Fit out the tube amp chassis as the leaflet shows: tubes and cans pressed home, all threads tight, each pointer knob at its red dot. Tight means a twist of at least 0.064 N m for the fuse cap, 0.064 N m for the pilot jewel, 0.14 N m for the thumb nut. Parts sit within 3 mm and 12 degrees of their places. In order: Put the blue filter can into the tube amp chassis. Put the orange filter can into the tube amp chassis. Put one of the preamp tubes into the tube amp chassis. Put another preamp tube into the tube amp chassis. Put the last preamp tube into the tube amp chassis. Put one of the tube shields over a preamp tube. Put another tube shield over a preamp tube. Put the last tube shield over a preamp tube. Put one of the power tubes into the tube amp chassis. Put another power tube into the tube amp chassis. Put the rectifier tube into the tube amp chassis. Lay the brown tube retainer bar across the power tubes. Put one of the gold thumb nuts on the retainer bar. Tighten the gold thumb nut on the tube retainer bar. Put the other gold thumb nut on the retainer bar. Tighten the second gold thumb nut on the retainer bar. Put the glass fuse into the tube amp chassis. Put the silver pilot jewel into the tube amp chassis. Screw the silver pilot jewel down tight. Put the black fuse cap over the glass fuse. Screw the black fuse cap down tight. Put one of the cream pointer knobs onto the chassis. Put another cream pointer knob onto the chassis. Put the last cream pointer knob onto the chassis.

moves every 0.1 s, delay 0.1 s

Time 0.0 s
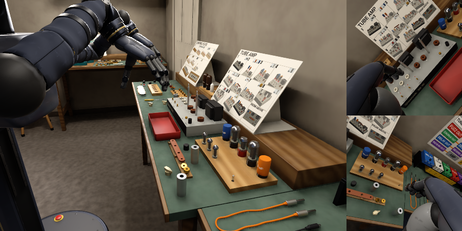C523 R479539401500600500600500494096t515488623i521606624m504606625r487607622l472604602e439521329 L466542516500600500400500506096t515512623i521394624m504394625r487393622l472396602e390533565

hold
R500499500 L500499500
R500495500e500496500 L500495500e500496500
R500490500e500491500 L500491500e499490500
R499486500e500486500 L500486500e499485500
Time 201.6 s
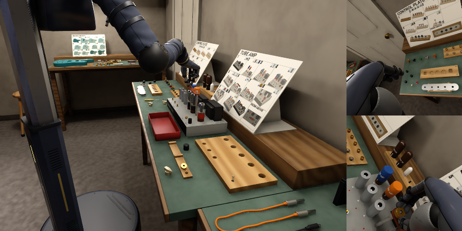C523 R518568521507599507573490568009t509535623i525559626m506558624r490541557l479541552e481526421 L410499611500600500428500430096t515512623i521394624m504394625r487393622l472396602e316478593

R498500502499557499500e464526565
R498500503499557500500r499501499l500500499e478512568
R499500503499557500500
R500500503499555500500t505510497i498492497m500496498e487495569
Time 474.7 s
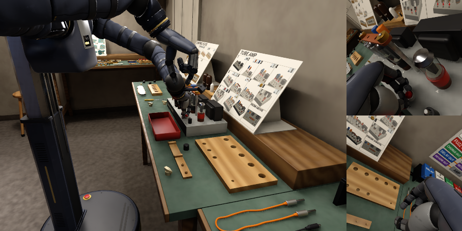C523 R505535397500600500600500506006t515532624i515562625m506543574r490540566l479539560e425493337 L512595481503599510465510407001t508459624i524438625m506448624r490460562l479461556e474529524

L503500500500543500500r500500497l500500498e503490539
L502500499500534500500t504492498i499504499m500503499r500500499l500500499
L502500498500518500500t501500500i500499500m500500501r500500501l500500501
Lt500502500i500498500m500498500
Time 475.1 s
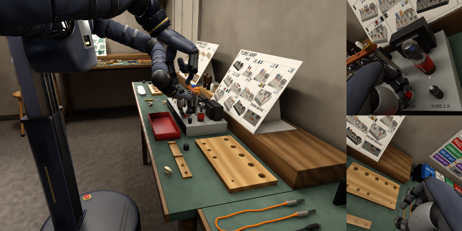C523 R505535397500600500600500506006t515532624i515562625m506543574r490540566l479539560e425493337 L513595481508599507420511441001t508459624i524438625m506448624r491460559l479461553e475526539

Lt500503500i500497500m500497500
Lt501504500i500496500m500495500
Lt503511500i500493500m500489500r500500502l500500501
Lt507517501i500491500m500483501l500500502
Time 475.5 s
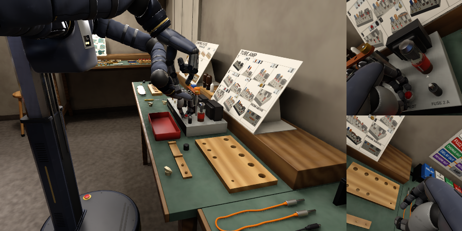C523 R505535397500600500600500506006t515532624i515562625m506543574r490540566l479539560e425493337 L513595481508599507417511445006t507461623i524435625m506446624r491460561l479461555e475525540

Lt509518501i500495500m500483501l500500503
Lt509515501i500501500m500493501r500500502l500500503
Lt507511500i500504500m500500501
Lt505508500m500503500r499500502l500500502
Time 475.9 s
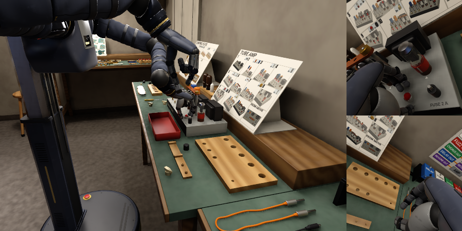C523 R505535397500600500600500506006t515532624i515562625m506543574r490540566l479539560e425493337 L513595480509599506417511445034t515476624i524428625m506428625r491460563l479461558e476525539

Lt499497500m500502500
L500499500t497493501r500500502
Lr500499501
Lt498494500
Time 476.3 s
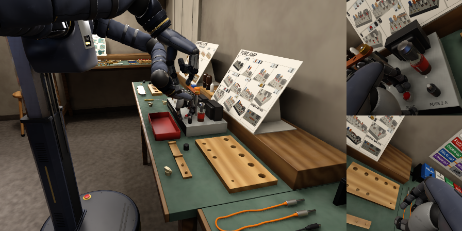C523 R506535397500600500600500506006t515532624i515562625m506543574r490540566l479539560e425493337 L513595480508599506417511445034t517480624i524431625m506431625r490461565l479461560e475525539

Lt498496500
L500500501500497500500
L501500500499483500500t499497500
L502501499499467499500
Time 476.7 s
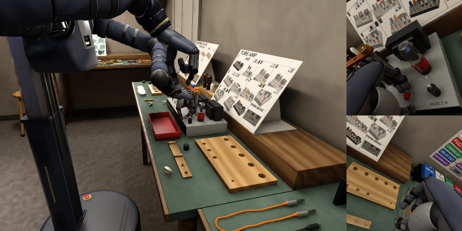C523 R505535397500600500600500506006t515532624i515562625m506543574r490540566l479539560e425493337 L513595481508599506418511444030t514476625i524431625m506431625r490460566l479461560e475526539

L502501499500459500500
L502500499501457500500t504496499e493512461
L502500500501457500500t507495499e495505461
L503500500500456499500t510494499e498494462
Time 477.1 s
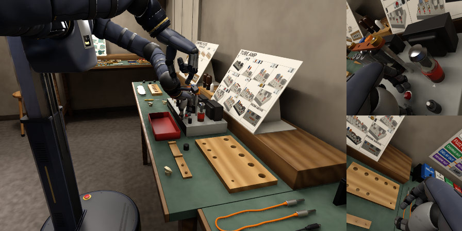C523 R505535397500600500600500506006t515532624i515562625m506543574r490540566l479539560e425493337 L513595480504600509458510410032t507478624i524431625m506431625r490460566l479461560e473532526

L504500501500456499500t513493500e500486462
L506499501500459499500t514492501i500504500m500504500e499485464
L507499501500474498500t514494502i500505500m500505500e500490477
L508498501500489498500t515494502i500505500m500505500e500495491
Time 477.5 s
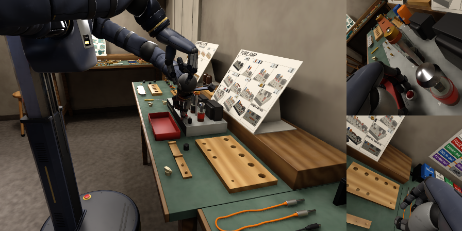C523 R505535397500600500600500506006t515532624i515562625m506543574r490540566l479539560e425493337 L511596480496599510517510402027t500473622i524432625m506432625r490460566l479461560e472529510

Lt516494502i500505500m500505500
Lt516494502i500505500m500505500
Lt516493502i499501500m500505500
Lt516491502m500505500
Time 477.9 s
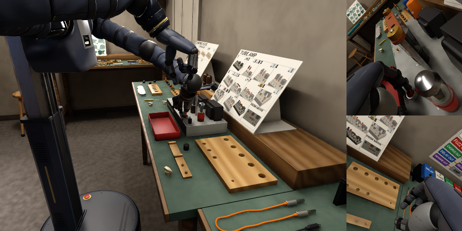C523 R505535397500600500600500506006t515532624i515562625m506543574r490540566l479539560e425493337 L512595479496599509525510404017t499470623i524437626m506438625r490460566l479461560e472528508

L507500503501499498500t516490501m500505500
L507500504t516488501m500505500
Lm500505500
L506500505500501498500t517490500i500503499
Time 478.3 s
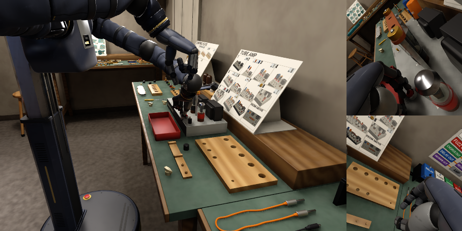C523 R505535397500600500600500506006t515532624i515562625m506543574r490540566l479539560e425493337 L512595479496599510525510404012t498467624i524435626m506444626r490460566l479461560e472528508

L504501503500516499500t510490498i500505499m500502499l500500499
L503501502500533499500t508485495i499508498m500504497r500500498l500500498
L502501503500541499500t508479493i499510497m499507496r500500497l501500497
L503501503500543499500i498511497e504505536
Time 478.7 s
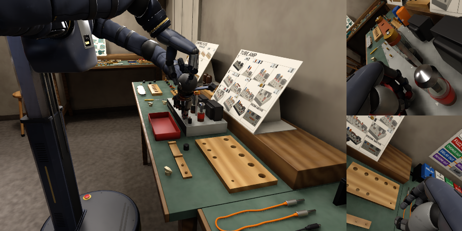C523 R505535397500600500600500506006t515532624i515562625m506543574r490540566l479539560e425493337 L513595480499600510503510401004t509460624i524437626m506447625r490460565l478461559e474528514

L503501502501543500500r500500497l501499497e500508537
L503500501500543500500m500505497r500500497
L503501500500543499500l500500498
L502501500500540499500t507486496i499507498m500504498l500500499
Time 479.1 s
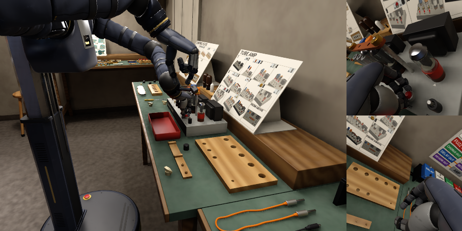C523 R505535397500600500600500506006t515532624i515562625m506543574r490540566l479539560e425493337 L513595481505599509444510418001t508459624i523438626m505448624r490460561l479460555e475529530

L502500499500526500500t502495499i500502500m500501500r500500501
Lt500501500i500499500m500499500l500500501
L502501497499502500500t500502500i500498500m500498500
Lt501503500i500496500m500496500
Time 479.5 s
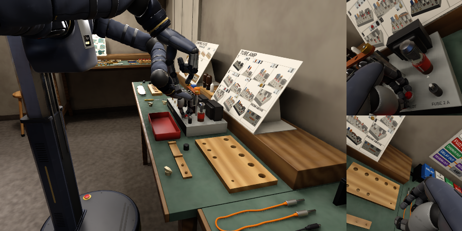C523 R505535397500600500600500506006t515532624i515562625m506543574r490540566l479539560e425493337 L513595481508599507417511445003t507460624i524437626m506448625r490460561l479460555e476525539

Lt501504500i500495500m500495500
Lt506516500i500489500m500485501r500500502l500500502
Lt509519500i500493500m500482501
Lt511519499i500498499m501486500r500500502
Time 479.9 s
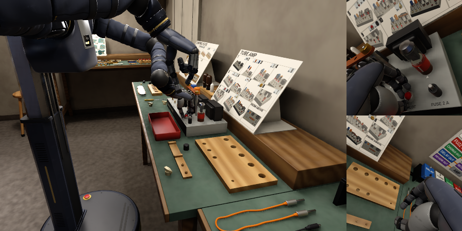C523 R505535397500600500600500506006t515532624i515562625m506543574r490540566l479539560e425493337 L513595481509599506417510445013t507464624i524431626m506441625r490460562l478460556e476525540

Lt509514499i500504499m501496500r500500502l500500502
L499501500500498500500t506509500m501502500r500500502
L500500500500483500500t501499501r500500502
L501500500500467500500t497493501l501500501
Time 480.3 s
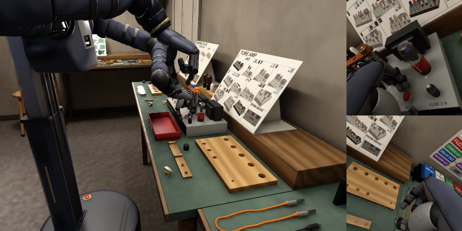C523 R505535397500600500600500506006t515532624i515562625m506543574r490540566l479539560e425493337 L513595480509599506418510444038t519483623i524430625m506429625r490460565l478460558e476525539

L501501499500459500500t496492501
L501500499500457500500t498492500
L502501500501457500500t503491500e494507461
L503501501501457500500t507491500e498493461
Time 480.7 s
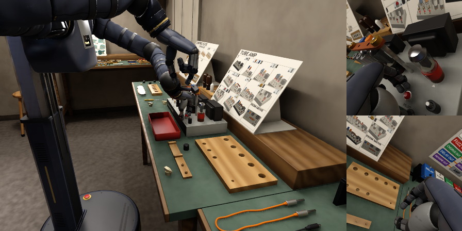C523 R505535397500600500600500506006t515532624i515562625m506543574r490540566l479539560e425493337 L513595480504600509459510409034t509480624i524431625m507431625r490460566l479460559e473532526

L504500501501457499500t511491500e500485462
L506499501501460498500t512492501i500503500m500504500e499485465
L507499501500474498500t513492501i500504500e499490478
L508498503500489498500t515494502i500504500m500504500
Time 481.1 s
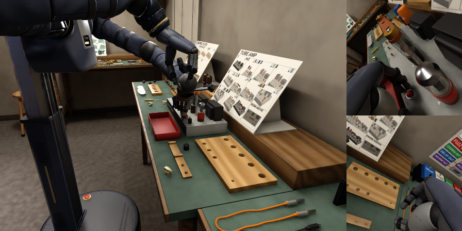C523 R505535397500600500600500506006t515532624i515562625m506543574r490540566l479539560e425493337 L512596480497599510517511402027t500474623i524432625m507432625r490460566l479460559e472529510

L508498504t516494502i500504500m500505500
Lt516494502i500504500
Lt516492501i500504500m500505500
Lt516490501i500499500m500505500
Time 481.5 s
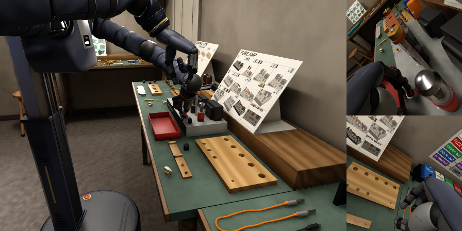C523 R505535397500600500600500506006t515532624i515562625m506543574r490540566l479539560e425493337 L512596479496599510525510404019t499471623i524436625m507438625r490460566l479460559e472528508

Li500499500m500505500
Lt516490501m500505500
Lt516489501m500505500
Lt516489501m500505500
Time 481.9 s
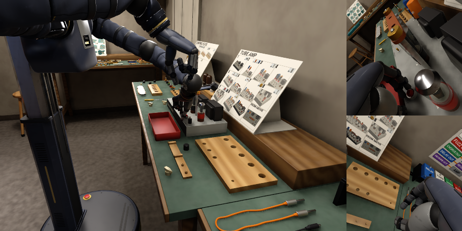C523 R505535397500600500600500506006t515532624i515562625m506543574r490540566l479539560e425493337 L512595479496599510526510404015t499469623i524435626m507444625r490460566l479460559e472528508

L507500505t516490501i500502500m499500500
L507500505501502498500t517488499i499504499m499501499r500500499
L507500505501517498500t517482496i499507498m499503498r500500497l500500498
L507500505500532498500t517476494i499510497m500506497
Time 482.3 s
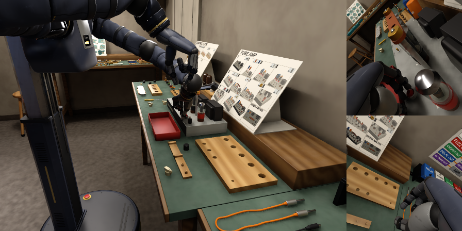C523 R505535397500600500600500506006t515532624i515562625m506543574r490540566l479539560e425493337 L512595479496599510524510404012t499467624i524435626m506447625r490460566l479460559e472528508

L502501503500541499500t508483494r500500497l501500497
L502501503500543499500i499509497m500506497r500500497e504504537
L503500502500543500500r500500497l501500498e500509538
L504500501500543500500m500504498r500500497l500500498
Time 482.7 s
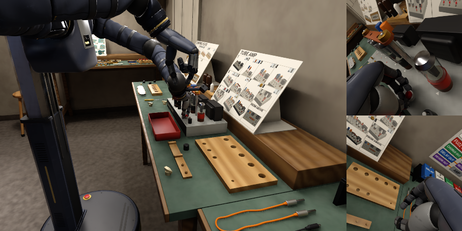C523 R505535397500600500600500506006t515532624i515562625m506543574r490540566l479539560e425493337 L512595480503599510472510405000t508459623i524437625m506450624r490460562l479460556e475528522

L504500500500543499500m500502499r500500497l500500498e502495538
L503500499499540499500t506489496i499506498m500501499e502490536
L503500498499526499500t502496499i500502500m500501500r500500501l500500501
Lt500501500i500499500m500499500
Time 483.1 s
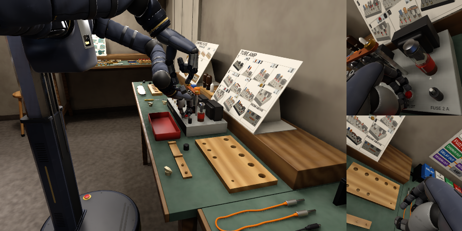C523 R505535397500600500600500506006t515532624i515562625m506543574r490540566l479539560e425493337 L513596481508599507423510438000t508459623i524437625m506450623r491460559l479460554e475527538

Lt500502500i500498500m500498500
L502500496500501500500t501503500i500496500m500496500
Lt501504500i500495500m500495500
Lt505515501i500489501m500482502r500500502l500500502
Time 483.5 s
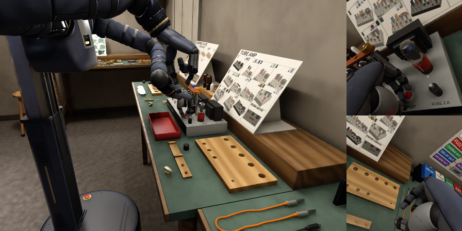C523 R505535397500600500600500506006t515532624i515562625m506543574r490540566l479539560e425493337 L513595481509599506418511444004t507461623i524435625m506449623r491460561l479460555e475526540

Lt508518501i500493500m500481502l500501502
Lt510517501i500498500m500479502l500501503
Lt508513500i500504500m500493501r500500502l500500502
Lt506509500m500501501
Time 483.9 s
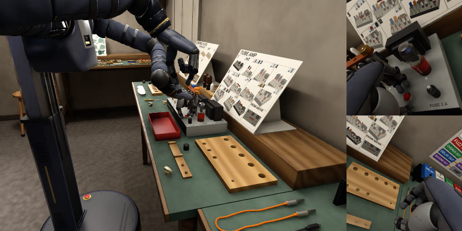C523 R505535397500600500600500506006t515532624i515562625m506543574r490540566l479539560e425493337 L514595480509599506417511445032t513475623i524427625m506430624r491460563l479461557e475526540

Lt504506501r500500502l500500501
Lt498496501r499500502
Lt496493501
Lt496492500
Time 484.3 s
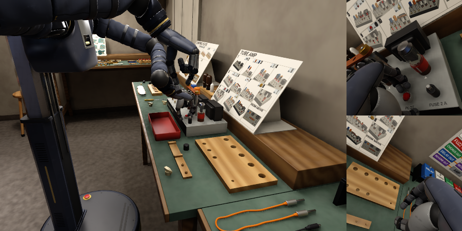C523 R505535397500600500600500506006t515532624i515562625m506543574r490540566l479539560e425493337 L513595480509599506417511445037t519483624i524431626m506431625r490460565l478461559e475526539

L500500501500497500500t497493500
L501501501500483500500t498494500
L501501500500467500500
L501501500500459500500t501495499e495515463
